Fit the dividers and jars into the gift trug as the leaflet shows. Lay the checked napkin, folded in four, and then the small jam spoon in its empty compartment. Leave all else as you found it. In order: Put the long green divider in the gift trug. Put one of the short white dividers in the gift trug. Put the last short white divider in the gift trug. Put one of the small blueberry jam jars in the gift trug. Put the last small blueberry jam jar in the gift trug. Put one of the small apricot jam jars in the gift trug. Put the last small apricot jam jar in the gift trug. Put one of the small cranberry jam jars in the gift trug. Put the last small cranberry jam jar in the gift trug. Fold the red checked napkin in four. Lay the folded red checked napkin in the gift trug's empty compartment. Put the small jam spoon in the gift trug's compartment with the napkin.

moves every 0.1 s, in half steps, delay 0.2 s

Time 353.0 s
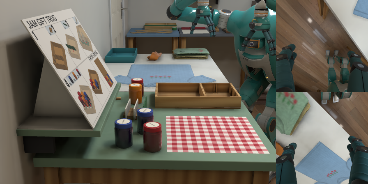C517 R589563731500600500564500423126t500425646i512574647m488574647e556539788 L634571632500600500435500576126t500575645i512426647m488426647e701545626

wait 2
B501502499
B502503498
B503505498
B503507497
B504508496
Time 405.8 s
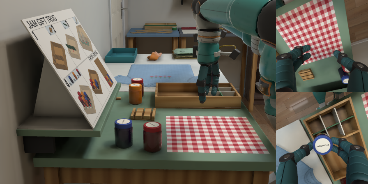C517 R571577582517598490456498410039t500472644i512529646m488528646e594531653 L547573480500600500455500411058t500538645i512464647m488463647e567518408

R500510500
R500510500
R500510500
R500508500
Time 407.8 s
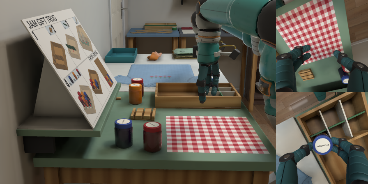C517 R571589582517598490456498410039t500472644i512529646m488528646e595535654 L547573480500600500455500410058t500538645i512464647m488463647e567518408

hold
hold
R500500500
hold
hold
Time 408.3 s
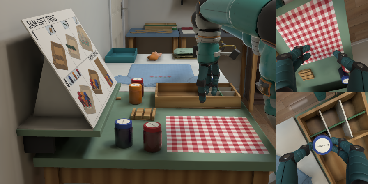C517 R571588582517598490456498410041t500471645i512529647m488529646e595535654 L547573480500600500455500411058t500538645i512464647m488463647e567518408

Rt500527490i500476492m500477493
Rt500514496i500488497m500489497
Rt500499500i500500501m500500501
Rt500498500i500502500m500502500
Rt500498500i500503500m500503500
Rt500497500i500503500m500503500
R500502500i500503500m500503500
hold
Rt500498500m500502500
R500490500i500501500 L486502497
R500472500t500498501 L465506494
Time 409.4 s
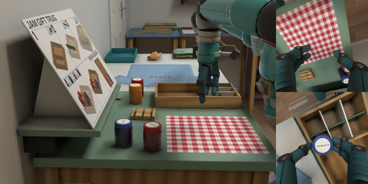C517 R571589582517598490456498410049t500467645i512533647m488533646e595535654 L547573480500600500455500411058t500538645i512464647m488463647e567518408

R497464510502508501500t500496501i500503500m500503500 L439510490
R493464521502518504500 L413512487
R483470546506532506500i500503500m500503500 L394514483
R470476573507546508500 L385516483e470512524
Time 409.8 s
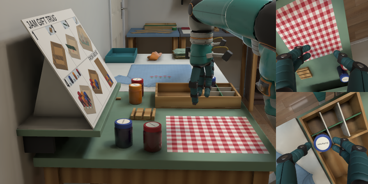C517 R571583583515598490452498412054t500463646i512535647m488535646e598532654 L538575478500600500455500410058t500538645i512463647m488463647e564520409

R464478590508554509500 L385518483e468512528
R461478600511558509500 L383516483e463512536
R460480597512556507500 L385516483
R464484590513550505500 L394516483
